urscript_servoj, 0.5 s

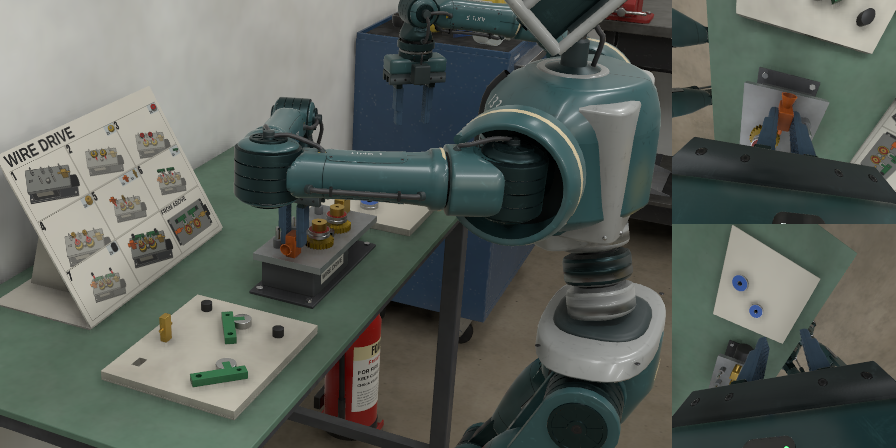R joints 106 73 -94 115 -80 99 -87, 387 -332 186, 0 0 -100, -77 -64 0, 45. L joints 91 27 -96 101 -89 85 -16, 437 72 87, 0 0 -100, 100 0 0, 17. Torso joints 406. Base. Camera -234 1415 791, 37 -83 -41, -91 -42 3
servoj([1.8540, 1.2717, -1.6341, 2.0091, -1.4026, 1.7206, -1.5162]) # right
rq_move(152) # right
servoj([1.5964, 0.4796, -1.6684, 1.7660, -1.5615, 1.4789, -0.2817]) # left
rq_move(216) # left
set_torso([0.406])
set_base([0.000, 0.000, 0.0000])

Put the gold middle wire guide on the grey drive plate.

servoj([1.6161, 0.4846, -1.6537, 1.7707, -1.5402, 1.4989, -0.2833]) # left
rq_move(181) # left
set_base([0.000, 0.000, -0.0001])
